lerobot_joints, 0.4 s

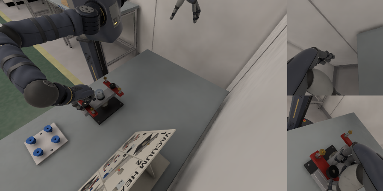R joints 77 121 -84 93 131 -98 -110, 183 -574 118, 0 0 -100, 11 99 0, 19, tips 12 24 124, 18 70 126, 6 45 69, -10 42 62, -21 40 56. L joints 111 4 -79 85 -107 98 -102, 523 -84 313, 0 0 -100, -100 0 0, 96, tips 15 12 123, 21 -106 124, 4 -106 125, -13 -107 122, -28 -104 102. Torso joints 623. Base. Camera 487 -830 587, -12 61 -78, 97 23 3
{"right_j1.pos": 77.0, "right_j2.pos": 121.0, "right_j3.pos": -83.8, "right_j4.pos": 93.3, "right_j5.pos": 130.9, "right_j6.pos": -98.2, "right_j7.pos": -110.5, "right_grip.pos": 20, "right_thumb_x.pos": 12.0, "right_thumb_y.pos": 23.6, "right_thumb_z.pos": 124.4, "right_index_x.pos": 18.5, "right_index_y.pos": 69.9, "right_index_z.pos": 125.6, "right_middle_x.pos": 6.2, "right_middle_y.pos": 45.0, "right_middle_z.pos": 69.0, "right_ring_x.pos": -10.1, "right_ring_y.pos": 42.1, "right_ring_z.pos": 62.2, "right_little_x.pos": -21.2, "right_little_y.pos": 40.4, "right_little_z.pos": 55.9, "left_j1.pos": 111.3, "left_j2.pos": 4.0, "left_j3.pos": -78.7, "left_j4.pos": 84.8, "left_j5.pos": -106.7, "left_j6.pos": 98.4, "left_j7.pos": -101.9, "left_grip.pos": 100, "left_thumb_x.pos": 15.1, "left_thumb_y.pos": 12.0, "left_thumb_z.pos": 123.1, "left_index_x.pos": 21.1, "left_index_y.pos": -105.7, "left_index_z.pos": 124.2, "left_middle_x.pos": 4.0, "left_middle_y.pos": -106.2, "left_middle_z.pos": 125.3, "left_ring_x.pos": -12.6, "left_ring_y.pos": -106.9, "left_ring_z.pos": 121.5, "left_little_x.pos": -28.1, "left_little_y.pos": -104.4, "left_little_z.pos": 102.2, "t1.pos": 622.8, "forward.pos": 0.0, "left.pos": 0.0, "turn_left.pos": 0.0}

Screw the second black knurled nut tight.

{"right_j1.pos": 77.0, "right_j2.pos": 121.0, "right_j3.pos": -83.8, "right_j4.pos": 93.3, "right_j5.pos": 130.9, "right_j6.pos": -98.2, "right_j7.pos": -110.5, "right_grip.pos": 2, "right_thumb_x.pos": 1.8, "right_thumb_y.pos": 36.7, "right_thumb_z.pos": 123.6, "right_index_x.pos": 28.9, "right_index_y.pos": 57.4, "right_index_z.pos": 123.7, "right_middle_x.pos": 6.2, "right_middle_y.pos": 45.0, "right_middle_z.pos": 69.1, "right_ring_x.pos": -10.1, "right_ring_y.pos": 42.0, "right_ring_z.pos": 62.3, "right_little_x.pos": -20.8, "right_little_y.pos": 40.5, "right_little_z.pos": 56.0, "left_j1.pos": 111.3, "left_j2.pos": 4.0, "left_j3.pos": -78.7, "left_j4.pos": 84.8, "left_j5.pos": -106.7, "left_j6.pos": 98.4, "left_j7.pos": -101.9, "left_grip.pos": 100, "left_thumb_x.pos": 15.0, "left_thumb_y.pos": 12.0, "left_thumb_z.pos": 123.1, "left_index_x.pos": 21.1, "left_index_y.pos": -105.7, "left_index_z.pos": 124.2, "left_middle_x.pos": 3.9, "left_middle_y.pos": -106.2, "left_middle_z.pos": 125.3, "left_ring_x.pos": -12.6, "left_ring_y.pos": -106.9, "left_ring_z.pos": 121.5, "left_little_x.pos": -28.2, "left_little_y.pos": -104.4, "left_little_z.pos": 102.2, "t1.pos": 622.8, "forward.pos": 0.0, "left.pos": 0.0, "turn_left.pos": 0.0}
